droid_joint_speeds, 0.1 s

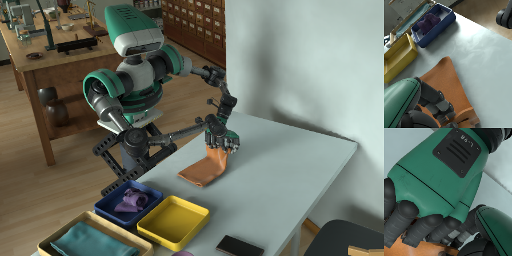R joints 69 19 -71 85 79 -61 -29, 481 93 77, 0 1 -100, 8 100 1, 3, tips 16 42 123, 22 62 127, 4 60 126, -13 52 122, -27 54 109. L joints 49 56 -54 114 92 -67 -50, 392 109 73, -1 -2 -100, 8 100 -2, 0, tips 17 -44 122, 22 -57 125, 4 -59 125, -13 -53 122, -28 -54 110. Torso joints 230. Base. Camera 1377 -1274 1075, -55 69 -47, 80 60 -6

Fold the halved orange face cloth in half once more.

[-0.02, -0.15, -0.04, -0.20, -0.06, 0.04, -0.04, 1.00, 0.000, 0.000, 0.000, 0.000, 0.000, 0.000, 0.000, 0.000, 0.000, 0.000, 0.000, 0.000, 0.000, 0.000, 0.000, -0.09, 0.06, 0.01, -0.08, 0.04, 0.05, -0.17, 1.00, 0.000, 0.000, 0.000, 0.000, 0.000, 0.000, 0.000, 0.000, 0.000, 0.000, 0.000, 0.000, 0.000, 0.000, 0.000, 0.000, 0.000, 0.000, 0.00]
